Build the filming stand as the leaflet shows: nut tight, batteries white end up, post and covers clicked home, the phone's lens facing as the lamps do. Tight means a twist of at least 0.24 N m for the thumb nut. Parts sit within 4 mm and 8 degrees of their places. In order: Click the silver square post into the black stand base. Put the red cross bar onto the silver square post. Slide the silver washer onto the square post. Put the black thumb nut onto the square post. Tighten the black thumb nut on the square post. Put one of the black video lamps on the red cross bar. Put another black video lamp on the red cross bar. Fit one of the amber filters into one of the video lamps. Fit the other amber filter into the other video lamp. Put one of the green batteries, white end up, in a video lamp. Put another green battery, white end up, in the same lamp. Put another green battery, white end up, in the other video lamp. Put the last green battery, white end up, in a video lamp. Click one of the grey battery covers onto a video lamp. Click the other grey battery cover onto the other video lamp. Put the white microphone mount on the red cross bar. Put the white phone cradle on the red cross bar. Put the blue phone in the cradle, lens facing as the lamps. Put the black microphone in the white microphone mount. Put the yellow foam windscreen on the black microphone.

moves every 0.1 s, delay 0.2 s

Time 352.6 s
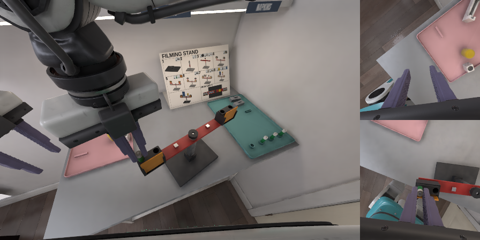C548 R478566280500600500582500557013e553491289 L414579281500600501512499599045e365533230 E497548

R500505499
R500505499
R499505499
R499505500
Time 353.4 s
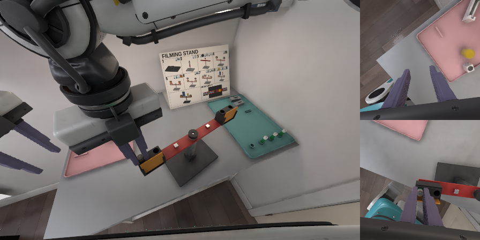C548 R478571280500600500582500557013e552492290 L414579281500600501512499599045e365533230 E497548

R500503499
R500500500
hold
hold
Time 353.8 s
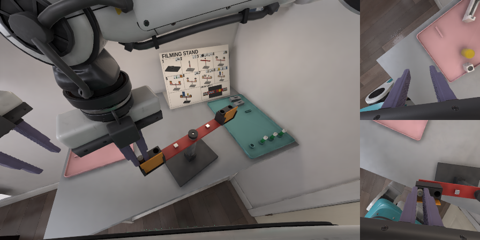C548 R478572280500600501582500557013e552493291 L414579281500600501512499599045e365533230 E497548

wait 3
R500500500500500500515
R500499500500500500512
hold
hold
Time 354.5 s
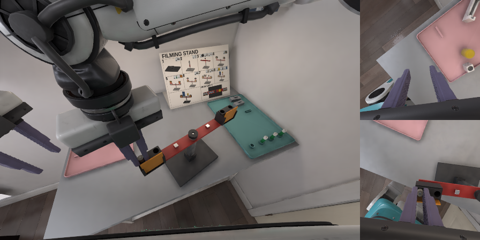C548 R478572280500600500582500557013e552493291 L414579281500600501512499599045e365533230 E497548

hold
hold
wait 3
R500489500
R500479500
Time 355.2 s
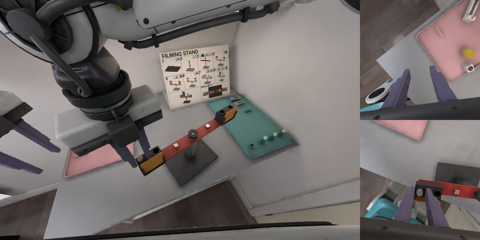C548 R478571280500600500582500557025e552493291 L414579281500600501512499599045e365533230 E497548

R501482500
R504491501
R510496504
R516497506
